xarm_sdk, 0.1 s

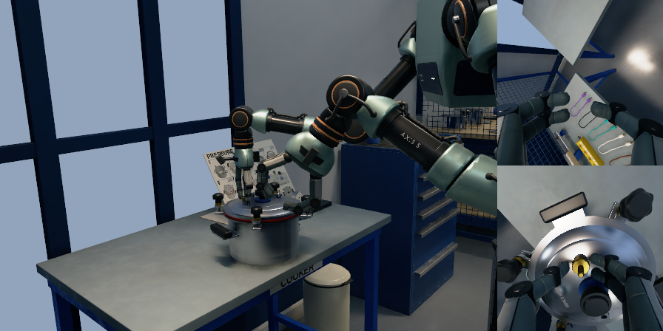R 599 -189 198, 0 0 -100, 41 -91 0, 29, tips 0 -24 145, 12 22 146, -12 23 147. L 438 282 319, 58 0 -81, -81 0 -58, 25, tips 0 22 130, 12 -20 131, -12 -20 130. Base. Camera 322 1064 556, 20 -96 -20, -98 -20 -4
right.set_servo_cartesian([598.5, -189.1, 198.4, 179.9, 0.2, 24.3])
right.set_gripper_position(195)
right.move_thumb(0.0, -23.6, 145.3)
right.move_index(11.5, 22.1, 146.1)
right.move_middle(-11.5, 22.7, 147.1)
left.set_servo_cartesian([438.2, 281.7, 319.1, -144.5, -0.1, -90.2])
left.set_gripper_position(167)
left.move_thumb(0.0, 21.7, 129.9)
left.move_index(11.5, -20.4, 130.5)
left.move_middle(-11.5, -20.0, 130.1)
base.move(0.0, 0.0, 0.0)

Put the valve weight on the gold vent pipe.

right.set_servo_cartesian([597.8, -189.1, 201.9, 179.9, 0.3, 24.3])
right.set_gripper_position(198)
right.move_thumb(0.0, -23.9, 145.3)
right.move_index(11.5, 22.8, 146.3)
right.move_middle(-11.5, 22.4, 147.1)
left.set_servo_cartesian([437.9, 281.7, 319.2, -144.5, -0.1, -90.2])
left.move_thumb(0.0, 22.4, 129.9)
left.move_index(11.5, -20.5, 130.4)
left.move_middle(-11.5, -20.1, 130.0)
base.move(0.1, 0.1, 0.0)
